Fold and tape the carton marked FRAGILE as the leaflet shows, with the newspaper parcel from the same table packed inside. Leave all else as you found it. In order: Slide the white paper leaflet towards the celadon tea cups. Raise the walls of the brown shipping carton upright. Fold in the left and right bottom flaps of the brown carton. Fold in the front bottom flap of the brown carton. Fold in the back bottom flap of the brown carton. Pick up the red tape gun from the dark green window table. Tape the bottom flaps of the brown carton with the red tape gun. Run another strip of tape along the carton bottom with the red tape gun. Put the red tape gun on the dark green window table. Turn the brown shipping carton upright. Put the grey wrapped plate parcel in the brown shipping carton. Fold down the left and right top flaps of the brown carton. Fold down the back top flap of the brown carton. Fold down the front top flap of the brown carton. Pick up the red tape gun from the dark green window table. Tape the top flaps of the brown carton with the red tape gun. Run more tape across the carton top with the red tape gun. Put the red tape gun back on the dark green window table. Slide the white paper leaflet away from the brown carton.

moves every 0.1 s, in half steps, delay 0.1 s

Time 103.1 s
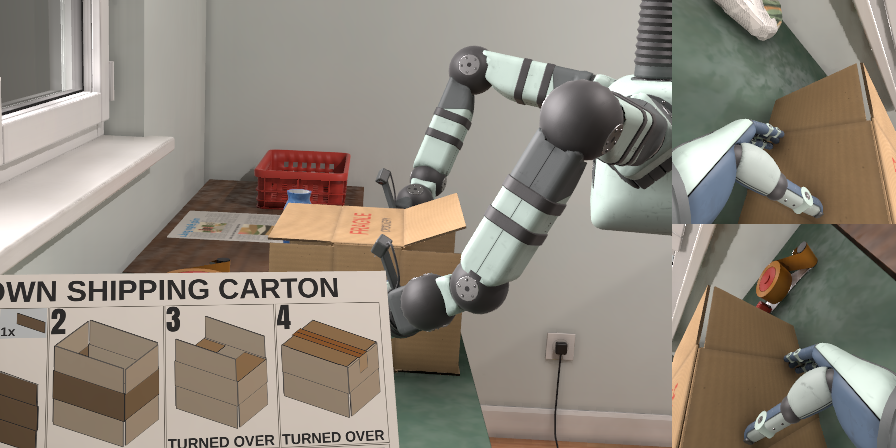C513 R516605657492503400429570508081t512486602i517589604m503589605r489590602e566529726 L512606586503503600571429501081t513512603i518411604m504411605r490410603e570530532

R503500492500500500500 L506498513
Rt500505502
Rt500506502 Lt500498501
Lm498500501
Rt500507502
R501494492 L506492513
R503466494 L506466515t500497501
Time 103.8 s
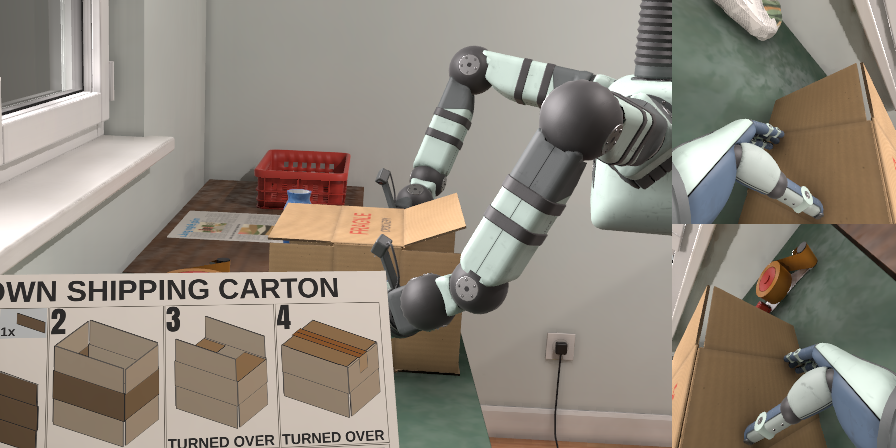C513 R516605657492503400430571507081t512488603i517589604m503590605r489590602e566529726 L512606586503503600571429500081t512511603i518411604m503410605r490410603e570529532

R504438497500502498500t500507502m500500501 L506436517502502498500m499500501
R508432501500504486500m500499501 L503432523500504486500
R509442507498506471500t501506502m500498501 L498444528498504471500t502497501
R505450511498506467500t501506502 L494450531496504467500t503497501
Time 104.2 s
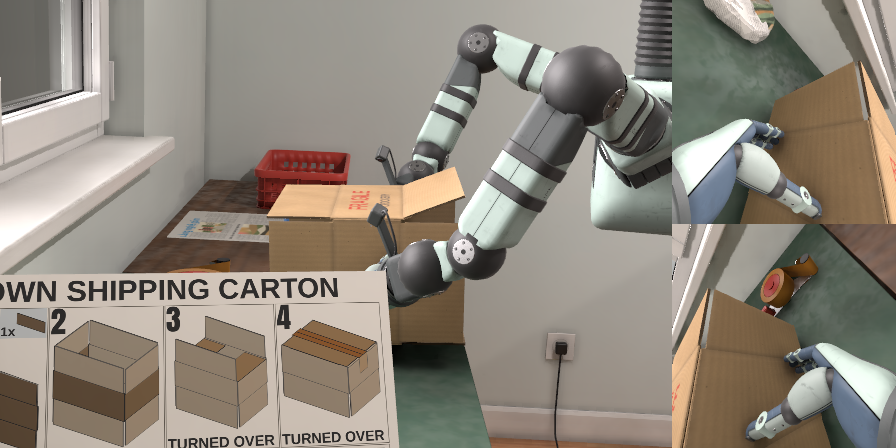C513 R517593660490503401438578509081t512490603i517589604m503592605r489590602e571516727 L512594589505503600563422499081t511511603i518411604m502410606r490410603e570517537

R503456510498504467500m500497501 L494454530498504467500m501500500
R504470502499502480500m500497501 L497470522499504480500
Rt501505501m500496501 L502486514t503498501m501501500
hold
